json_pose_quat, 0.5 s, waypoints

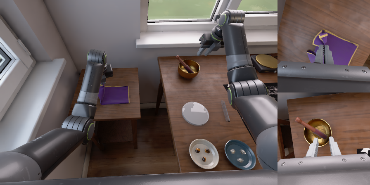R 711 -365 928, 31 6 -95, 2 -100 -5, 28. L 645 172 805, 23 12 -97, 29 -95 -4, 2. Camera 132 -5 1375, 60 -3 -80, -4 -100 0
{"right": {"position": [0.711, -0.365, 0.928], "rotation": [0.028, -0.987, -0.005, -0.156], "gripper": 0.028}, "left": {"position": [0.645, 0.172, 0.805], "rotation": [0.041, -0.981, -0.145, -0.123], "gripper": 0.002}}

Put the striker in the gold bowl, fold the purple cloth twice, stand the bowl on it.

{"left": {"position": [0.644, 0.096, 0.773], "rotation": [0.118, -0.947, -0.263, -0.142], "gripper": 0.000}}
